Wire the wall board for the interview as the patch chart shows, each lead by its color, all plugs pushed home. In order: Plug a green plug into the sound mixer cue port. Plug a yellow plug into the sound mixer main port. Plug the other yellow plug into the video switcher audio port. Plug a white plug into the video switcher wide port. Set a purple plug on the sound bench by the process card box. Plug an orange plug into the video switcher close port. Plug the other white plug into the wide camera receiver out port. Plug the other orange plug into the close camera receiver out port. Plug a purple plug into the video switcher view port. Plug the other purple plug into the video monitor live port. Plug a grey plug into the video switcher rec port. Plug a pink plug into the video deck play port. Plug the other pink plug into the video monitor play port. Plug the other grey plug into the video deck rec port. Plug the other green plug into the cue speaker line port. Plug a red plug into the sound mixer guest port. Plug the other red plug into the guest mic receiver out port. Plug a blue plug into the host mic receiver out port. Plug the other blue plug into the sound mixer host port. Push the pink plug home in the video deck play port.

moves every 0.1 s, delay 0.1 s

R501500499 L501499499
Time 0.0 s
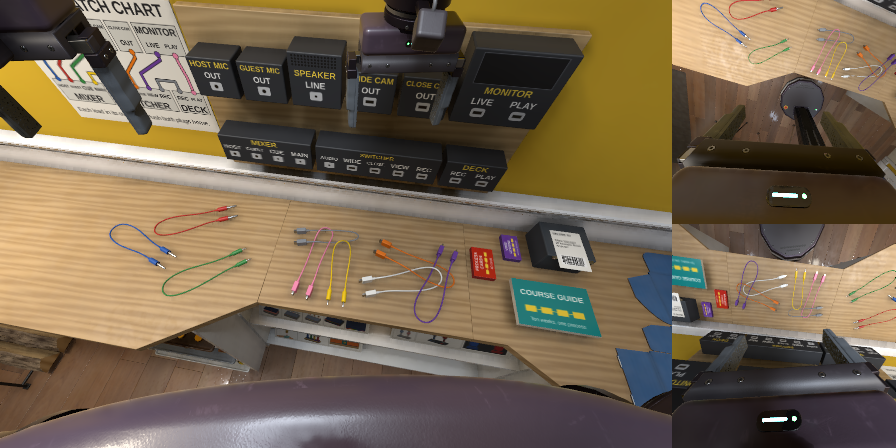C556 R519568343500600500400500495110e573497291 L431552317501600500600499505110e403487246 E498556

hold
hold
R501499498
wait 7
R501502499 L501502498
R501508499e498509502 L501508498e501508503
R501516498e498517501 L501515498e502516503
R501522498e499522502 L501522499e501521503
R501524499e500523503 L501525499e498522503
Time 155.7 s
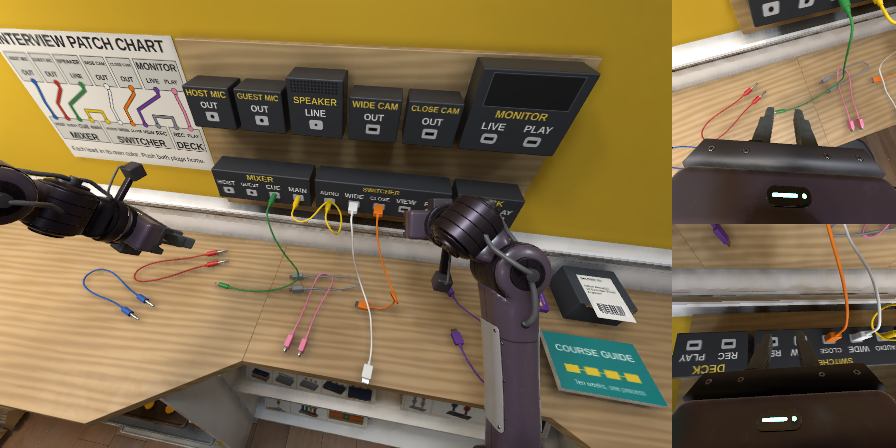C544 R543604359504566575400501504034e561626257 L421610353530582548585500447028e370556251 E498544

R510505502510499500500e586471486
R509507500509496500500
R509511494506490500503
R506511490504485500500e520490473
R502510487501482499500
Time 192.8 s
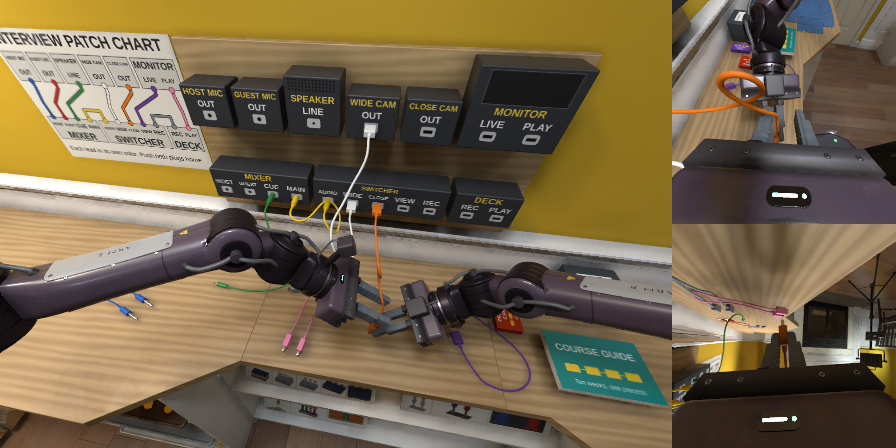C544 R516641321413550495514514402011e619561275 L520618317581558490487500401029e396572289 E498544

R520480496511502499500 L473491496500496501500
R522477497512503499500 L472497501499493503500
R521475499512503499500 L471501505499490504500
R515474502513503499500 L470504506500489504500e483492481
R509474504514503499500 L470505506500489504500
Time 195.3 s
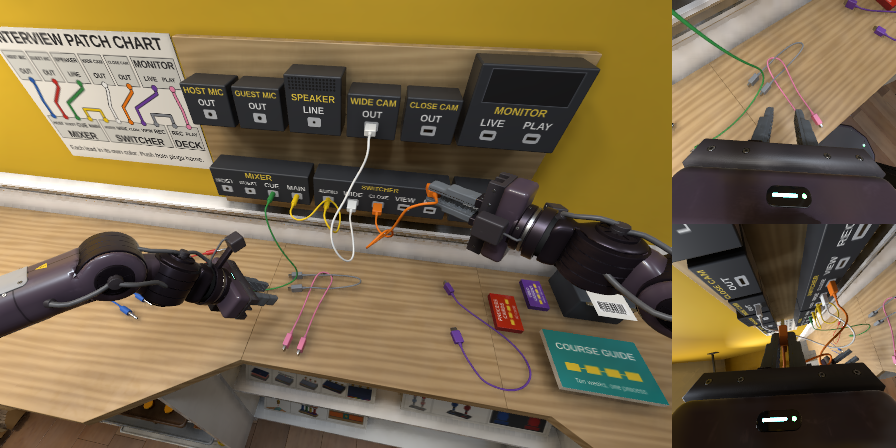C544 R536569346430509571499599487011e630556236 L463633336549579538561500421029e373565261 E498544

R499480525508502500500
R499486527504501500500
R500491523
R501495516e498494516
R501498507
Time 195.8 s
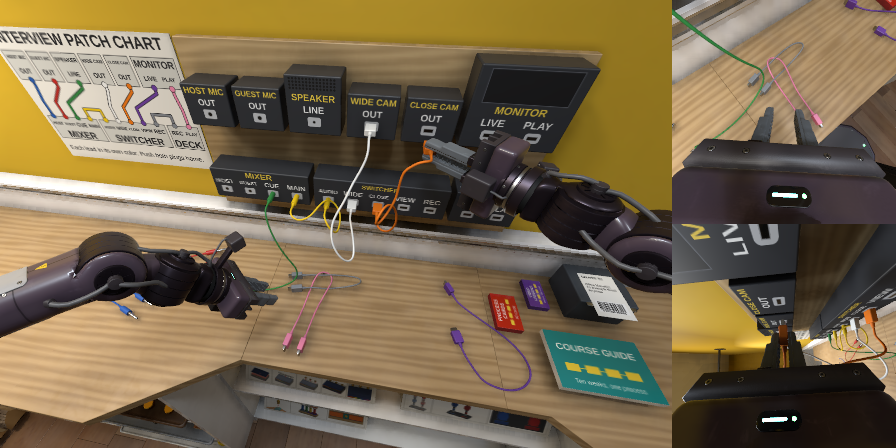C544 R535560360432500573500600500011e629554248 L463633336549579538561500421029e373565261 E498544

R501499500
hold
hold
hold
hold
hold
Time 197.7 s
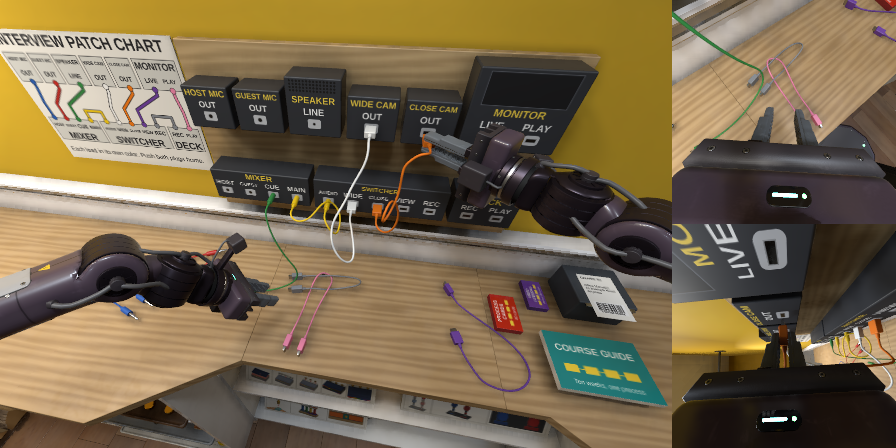C544 R536560364432500574500600500011e628553252 L464634336549579538561500421029e373565261 E498544

R501499502
hold
R500499501
R500499501
R500499501
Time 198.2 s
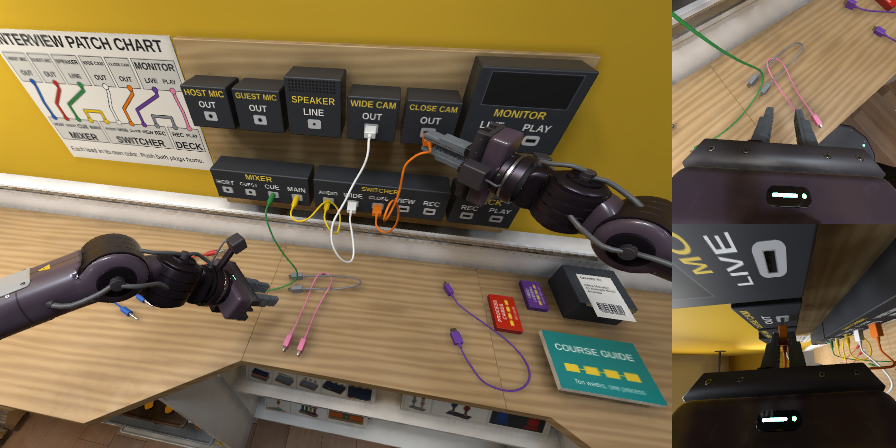C544 R536560366432500574500600500011e628553253 L464634336549579538561500421029e373565261 E498544

R500499501
R500499501
R501499501
R501499502
hold
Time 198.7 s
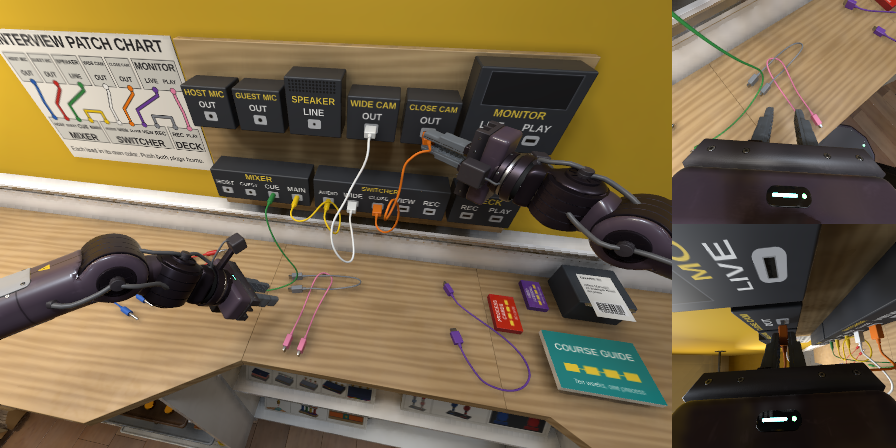C544 R536560367432500573500600500011e628553254 L463634336549579538561500421029e373565262 E498544

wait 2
R501499502
hold
R501499503
R501499504
R502499504
R502499505
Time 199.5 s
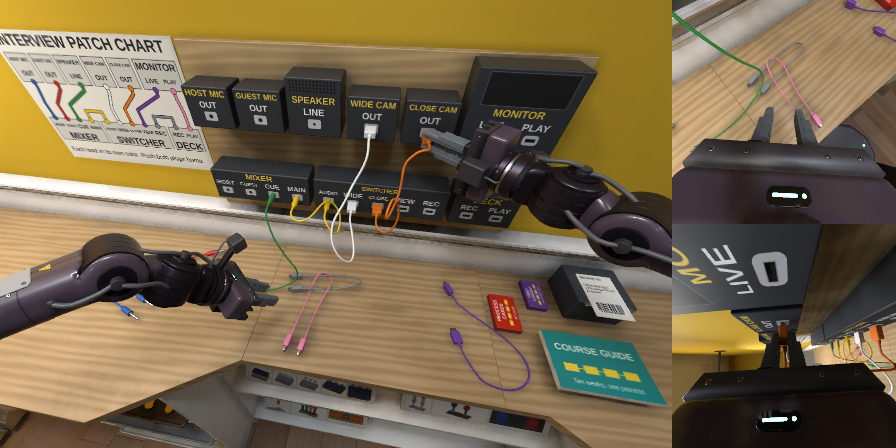C544 R536560368432500573500600500011e628553255 L463634336549578538561500421029e374565262 E498544

hold
R502499506
hold
R502499507
R502499506
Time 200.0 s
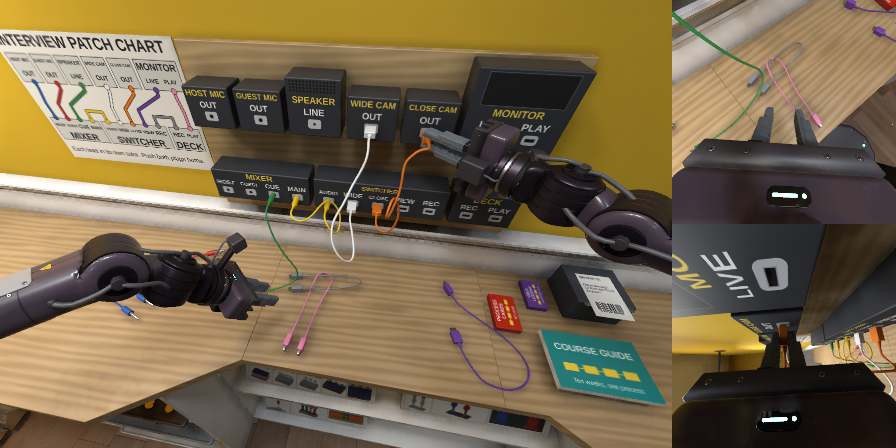C544 R536560369431500573500600500011e628553257 L464634337549578538561500421029e374565262 E498544

R501499505
R501499506
R502499507
R502499508
R502498509
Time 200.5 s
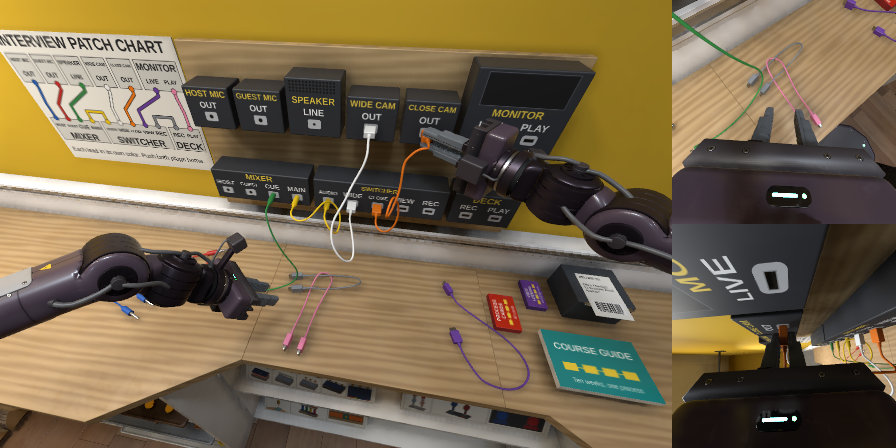C544 R536560370431500573500600500011e627553258 L463633337549578538561500421029e374565263 E498544

hold
R500500501500500500500
R500500501500501500500
hold
hold
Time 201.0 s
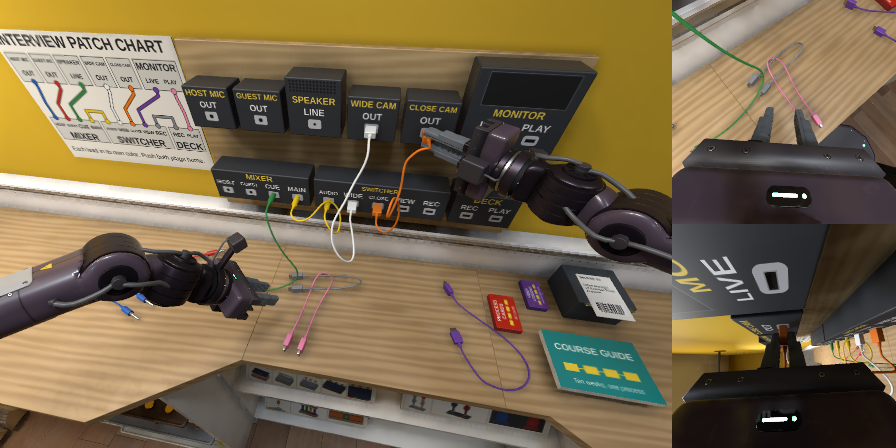C544 R536560369432500573500600500011e628553256 L463634337549579538561500421029e374565262 E498544

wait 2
R500499502500501500500
R500499503
hold
R501499504
R501499505
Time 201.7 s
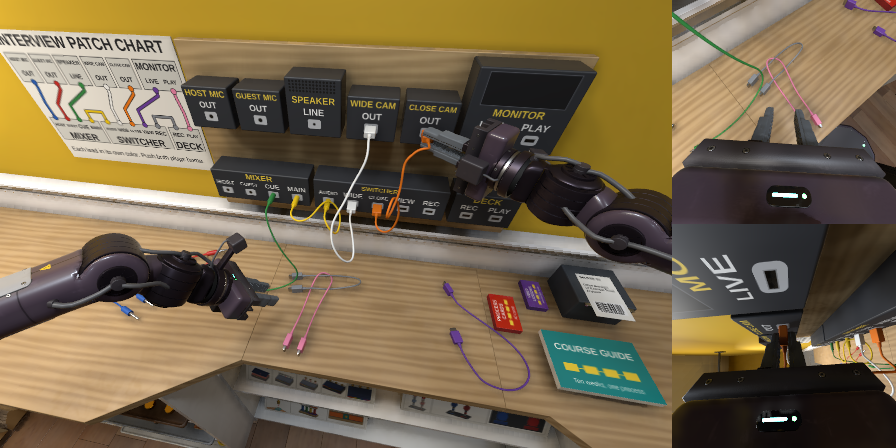C544 R536560369432500573500600500011e627553257 L463634336549578538561500421029e373565262 E498544

hold
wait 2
R501499503
R501499502
R500499500
R500499499
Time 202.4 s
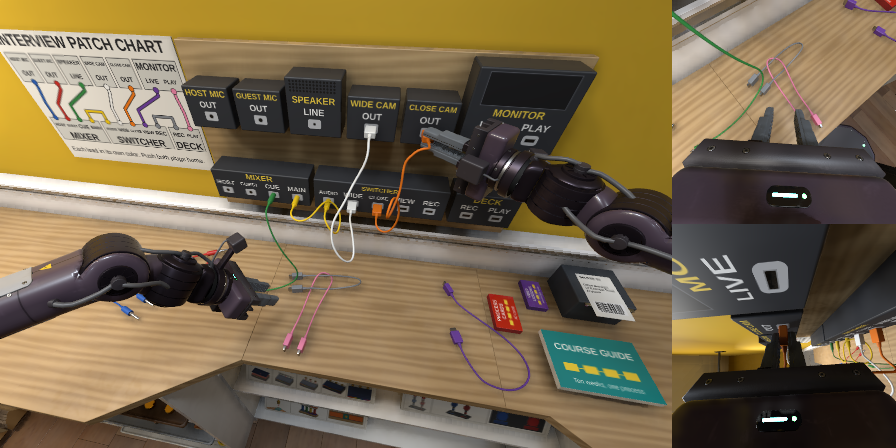C544 R536560369432500573500600500011e628553256 L464634337549579538561500421029e374565262 E498544

R500499497
R499499496
hold
hold
R499499496500500500517
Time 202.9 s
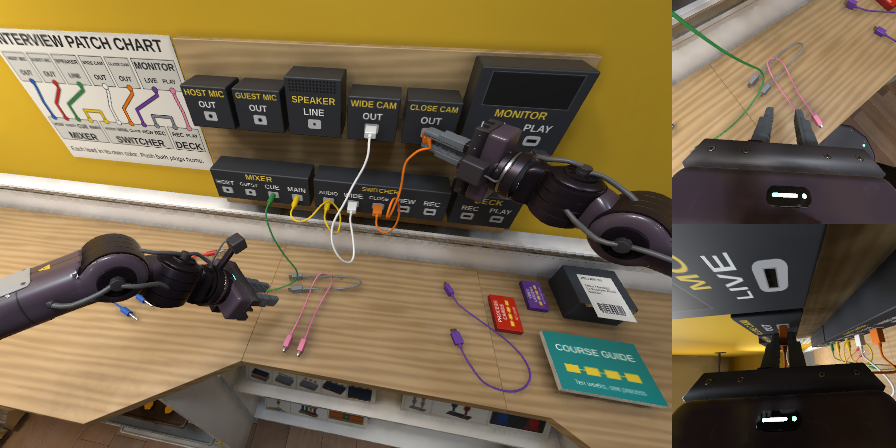C544 R536560368433500574500600500011e628553255 L464634336549579538561500421029e373565261 E498544

hold
hold
hold
hold
hold
hold
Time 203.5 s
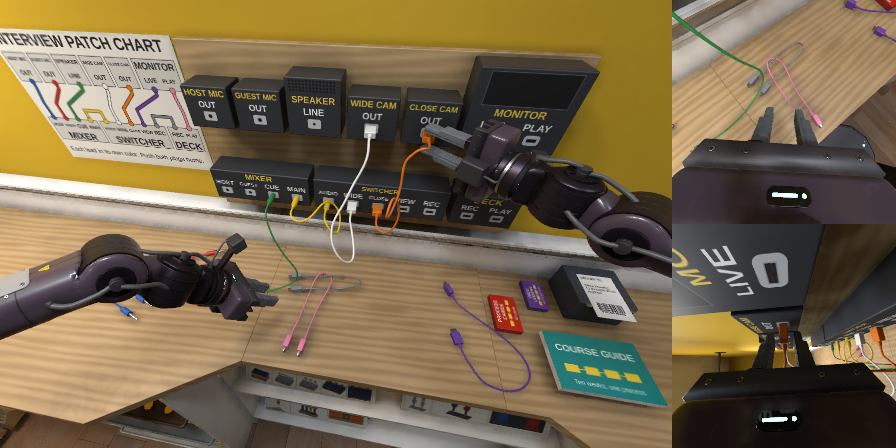C544 R536560368433500574500600500028e628553255 L464634336549578538561500421029e373565261 E498544

R500500500
hold
hold
hold
hold
hold
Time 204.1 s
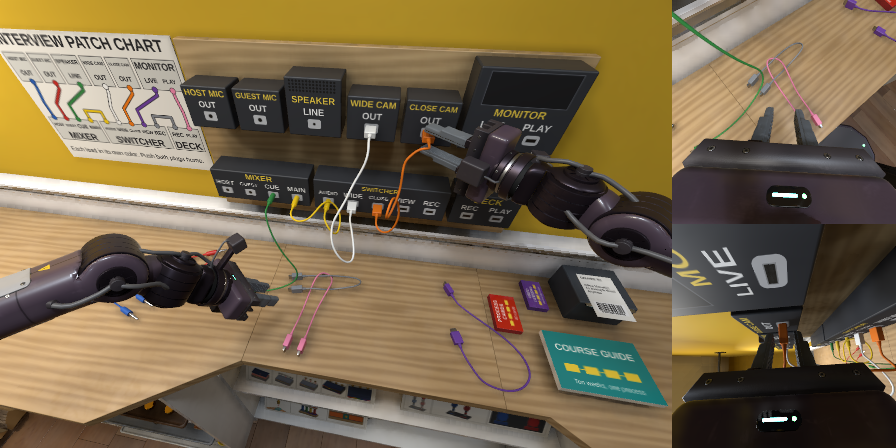C544 R536560368433500574500600500028e628553255 L464634336549579538561500421029e373565261 E498544

hold
R501499498
hold
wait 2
R504500494
R511500487
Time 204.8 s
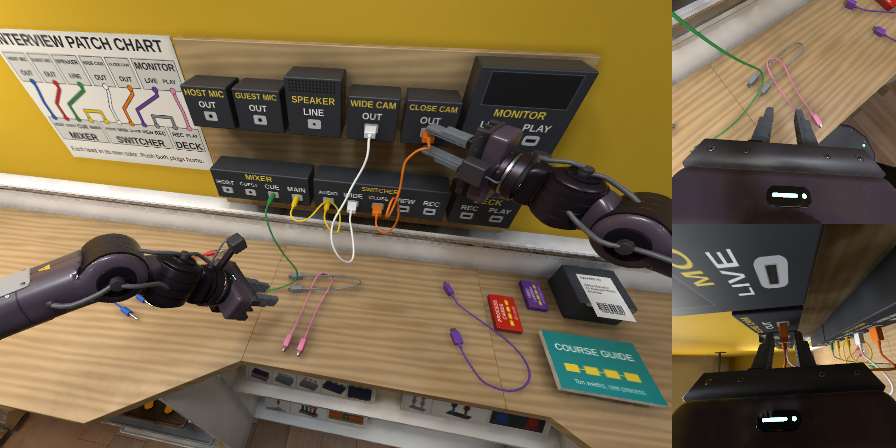C544 R537560368433500574500600500028e628553254 L463634336549579538561500421029e373565261 E498544

R518503479500499498500
R522509475501498495500
R522520478501498491500
R519529483501497488500
R517533487501497486500
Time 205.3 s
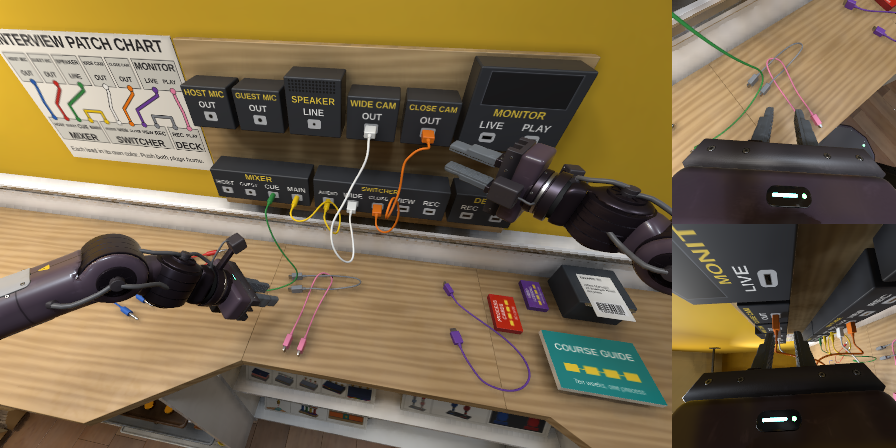C544 R546565358432504573508600501028e629555240 L463633336549578538561500421029e373565262 E498544

R518535488501497484500
R519534487501497484500
R519534487501497485500
R518533489501496484500
R515533492501496483500e500502500
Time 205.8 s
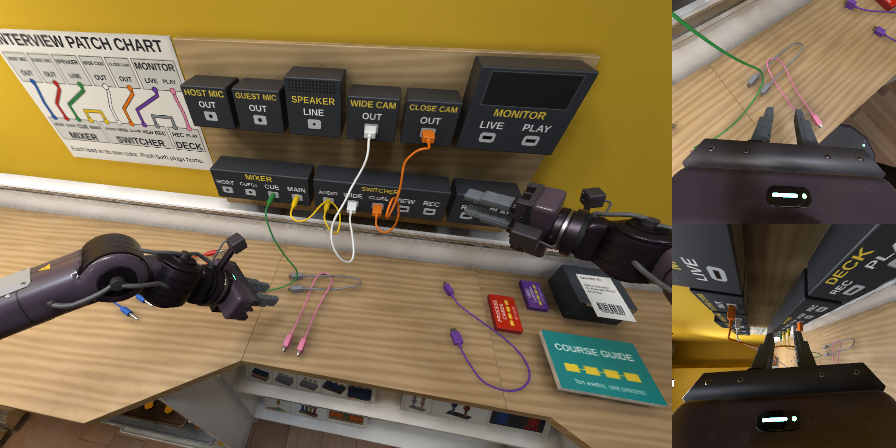C544 R557584351431522569535594505028e629554231 L463634336549579538561500421029e373565261 E498544

R510532496501497483500
R507531498501497483500
R506530499501497483500
R506529499501497483500
R506530499501496483500
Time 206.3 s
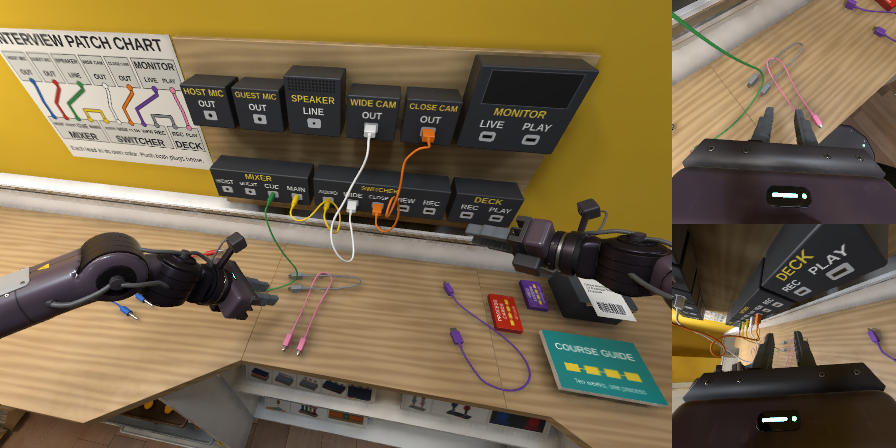C544 R563602349437542565563577510028e629554233 L463633336549579538561500421029e373565261 E498544

R508531500501496483500
R508530500501497483500
R508529500501497483500
R507528500501497483500
R507528500501497483500
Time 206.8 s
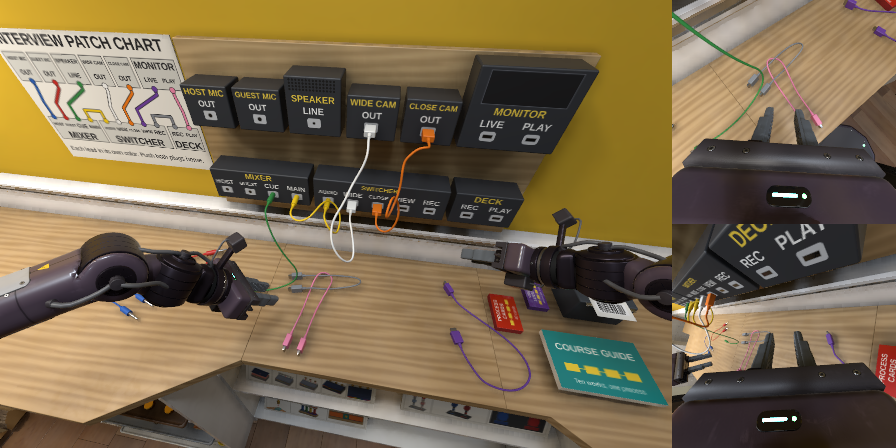C544 R567619350449559563583553517028e629554239 L463633336549579538561500421029e373565261 E498544

R507528499501497483500
R507528499501497484500
R506531502501497484500
R503535505501497484500
R500536508501497484500e495506532
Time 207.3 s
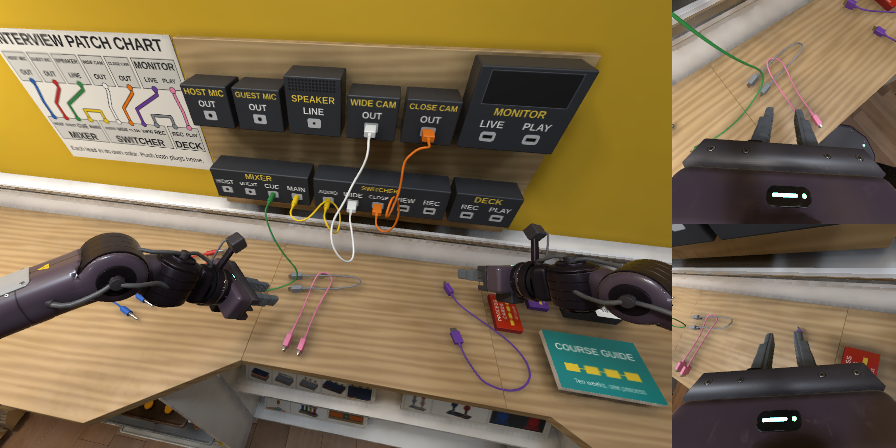C544 R571636351466572561594524523028e629556247 L463633336549579538561500421029e373565262 E498544

R499535509501497485500
R498526508502498489500
R498519503501499492500
R500508501
R500502499
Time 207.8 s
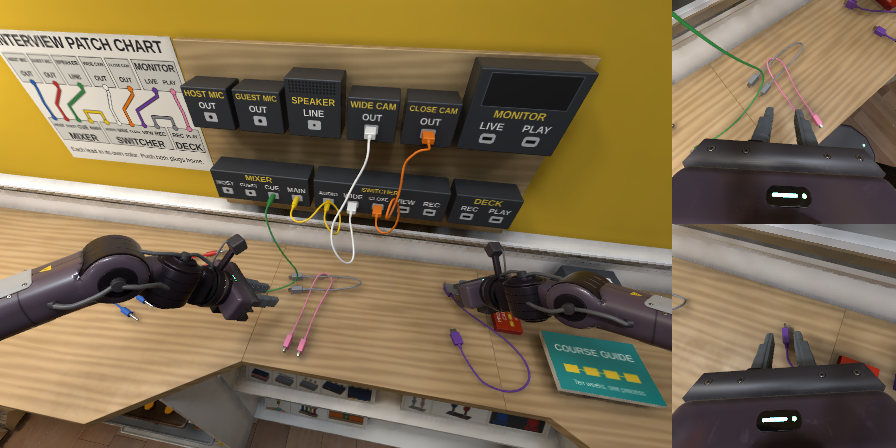C544 R571653355481577562596501528028e626561261 L464634336549579538561500421029e373565261 E498544

hold
hold
hold
R500501501
R500503501
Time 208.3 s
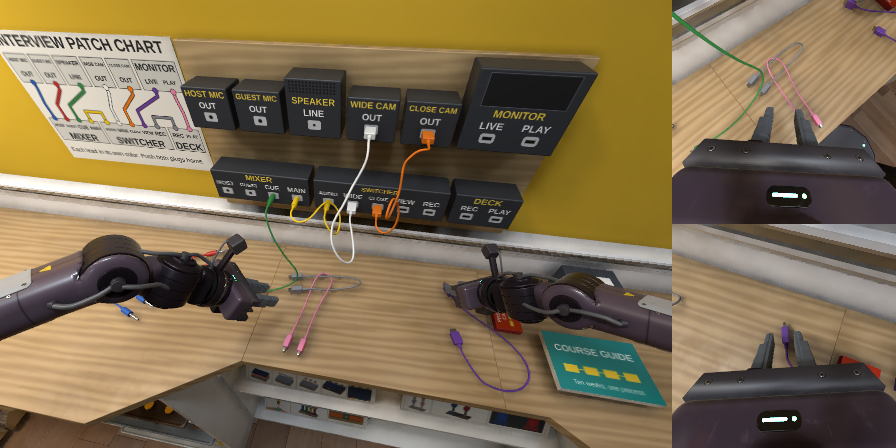C544 R571654355482577562596500528028e625561261 L463634336549579538561500421029e373565261 E498544

R499505501
R499505500
R499504500
R499504501
R499505501
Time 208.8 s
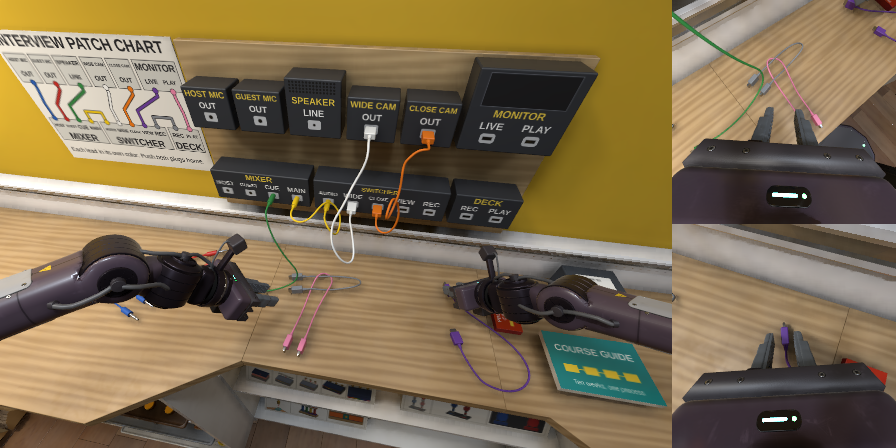C544 R571657356482577562596500528028e625562263 L463634336549579538561500421029e373565261 E498544

R499505501500499500503
R500504501
R500504501
R500503500500501500496e498500506
R500502499
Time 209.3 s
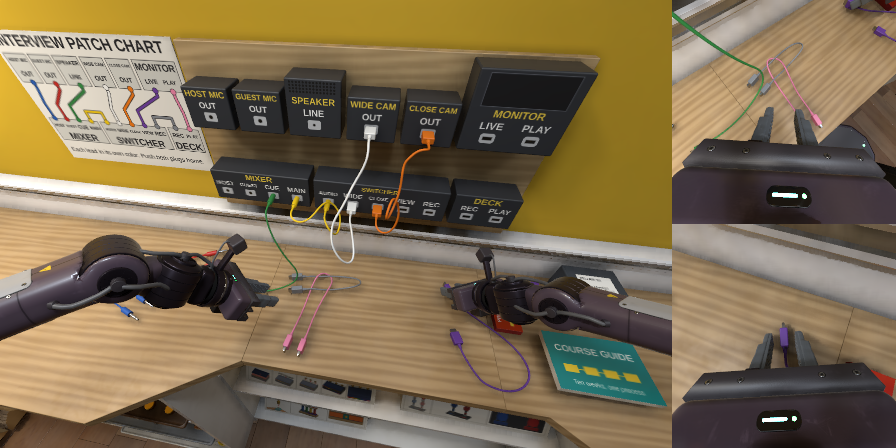C544 R571660357481577561596500529031e624564265 L463634336549579538561500421029e373565261 E498544

R500501499
R500502498
hold
R500500499
hold
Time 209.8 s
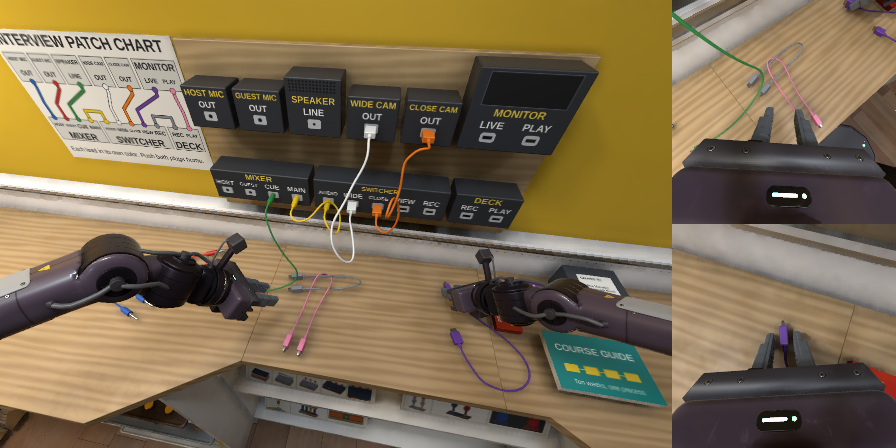C544 R571661357482577561596500528026e624563266 L463634336549579538561500421029e373565261 E498544

hold
hold
hold
R500499499500500500474
hold
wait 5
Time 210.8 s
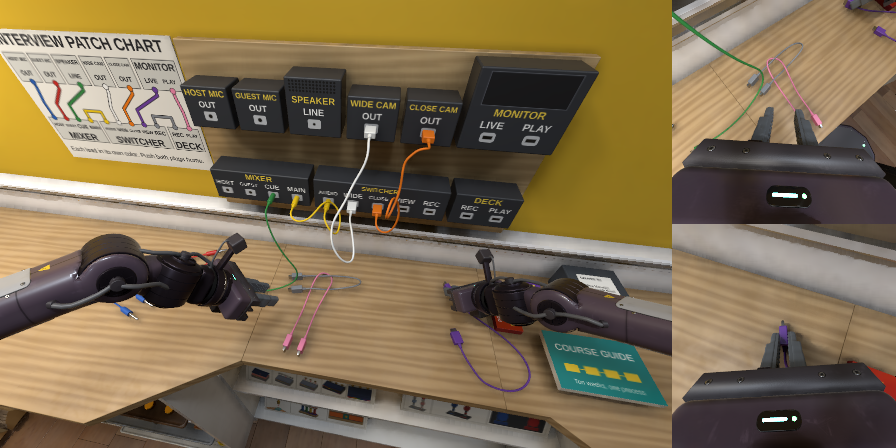C544 R571661357482577561596500528011e624563266 L463634336549579538561500421029e373565261 E498544

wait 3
R497494496500500502500
R495487493500501505500
R491480489500502509500
R489475485500503513500
R489475487500503515500
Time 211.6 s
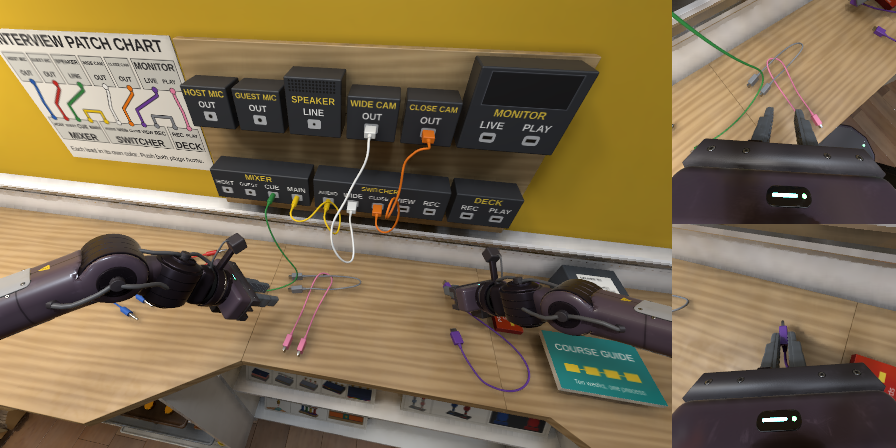C544 R568655353475575562596510526011e625562262 L464634336549579538561500421029e373565261 E498544

R490478492499503515500
R491482495499503515500
R493483496499503515500
R493483496499503515500
R493483496500503515500
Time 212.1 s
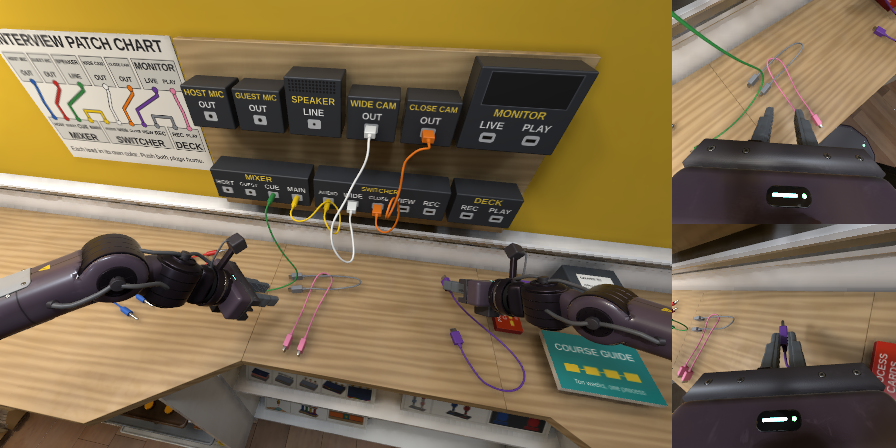C544 R563644350459567562591538519011e628559253 L463634336549579538561500421029e373565261 E498544

R493483496500503515500
R493483496499503516500
R493483497499504516500
R493483498500504515500
R493483498500503515500
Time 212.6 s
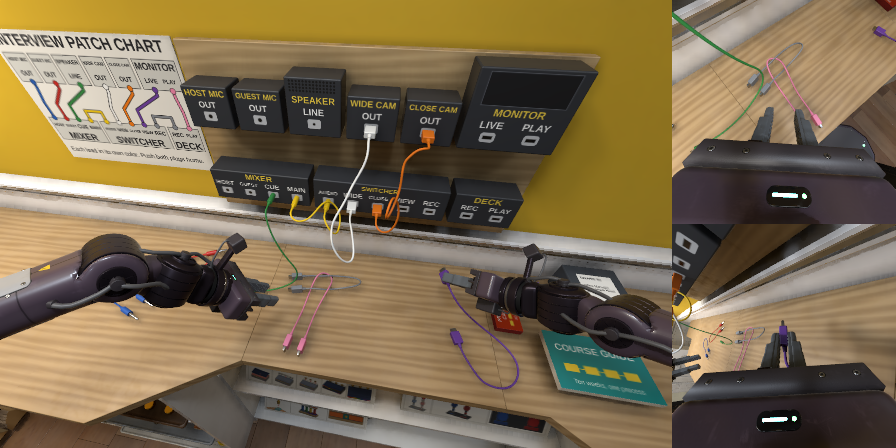C544 R560635349445553565577563513011e629557247 L463634336549579538561500421029e373565261 E498544

R494482497499503515500
R494482496499503515500
R493482496500503515500
R493482497500504515500
R492483498499504515500
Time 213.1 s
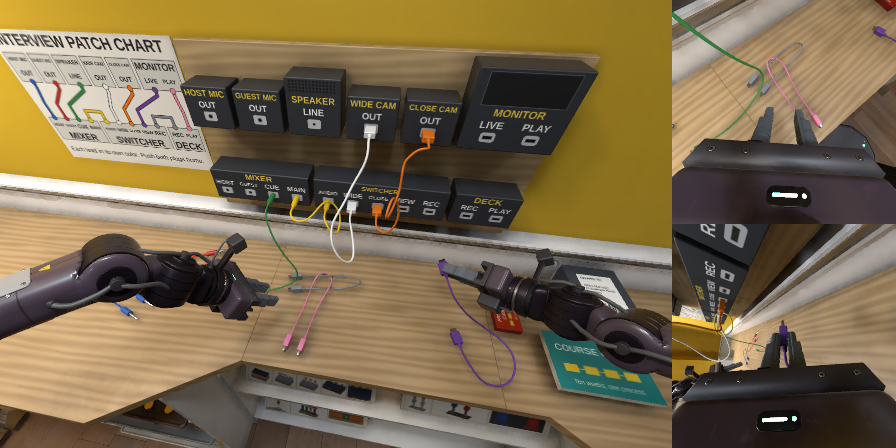C544 R556625347436537568556582508011e629556244 L463634336549579538561500421029e373565261 E498544

R490483502499503515500
R488482506500503515500
R487481509500503515500
R487481510500504515500
R486482510499504515500
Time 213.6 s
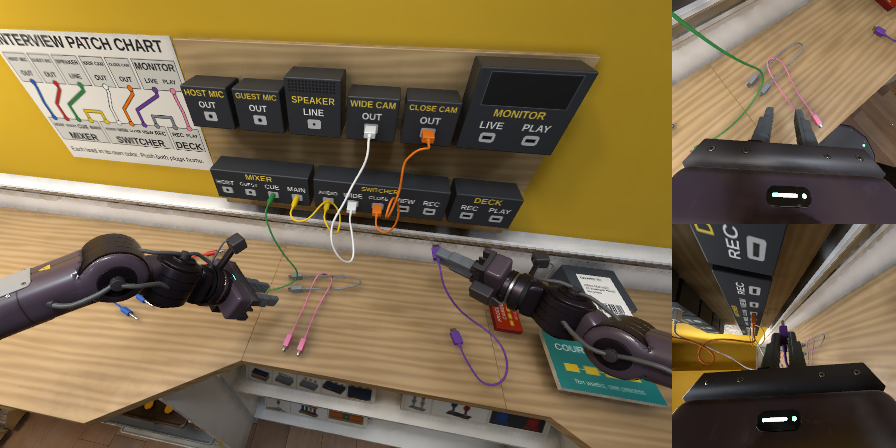C544 R550616351433519571530595503011e629557247 L463634336549579538561500421029e373565261 E498544

R485483510499503516500
R484482511500503515500
R483483512500503514500e495507523
R479487514500503510500
R476491516500502505500
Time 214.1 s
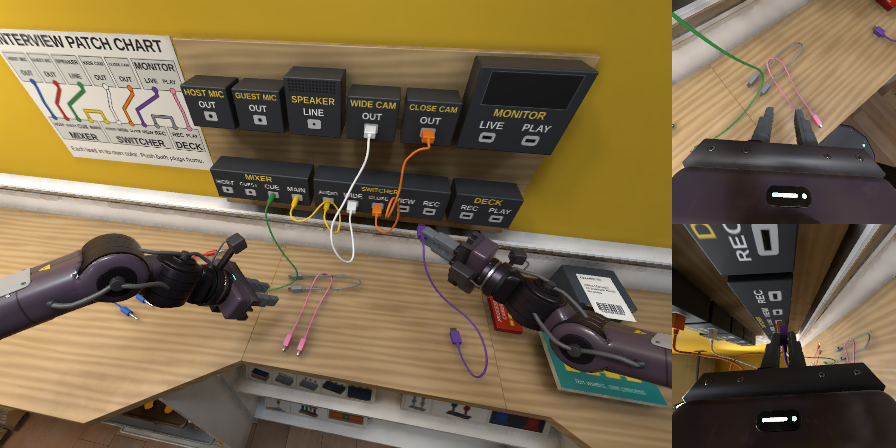C544 R542607357434502575503600501011e627561256 L463634336549579538561500421029e373565261 E498544

R479496513
R486497508
R493498503
hold
hold
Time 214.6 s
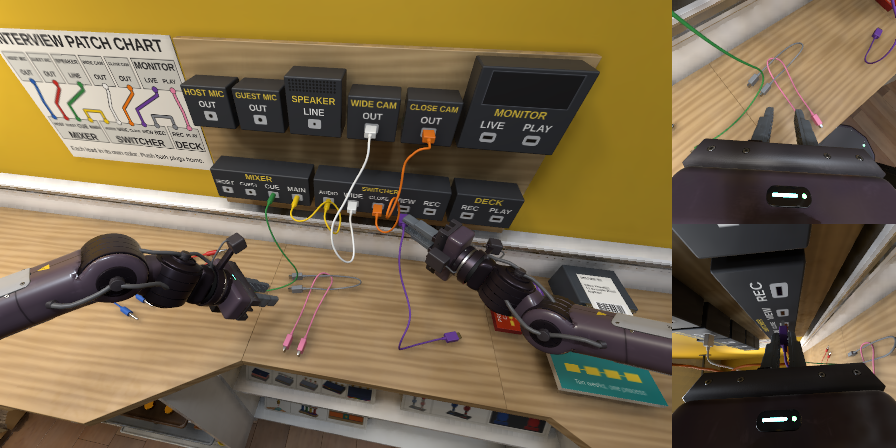C544 R534605363435500576500600500011e624564265 L464633336549579538561500421029e374565261 E498544

hold
hold
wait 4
R500499500
R500499502
R500499503
